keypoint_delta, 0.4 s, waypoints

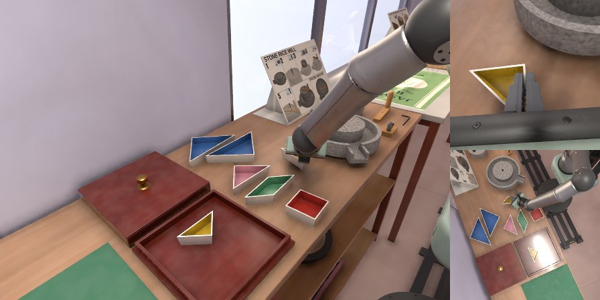R 235 506 784, 20 66 72, 96 2 -28, 2. Base. Camera 554, -2 52 85, 100 5 0

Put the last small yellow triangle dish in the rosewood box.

R504455499497499500488501503 B500500500
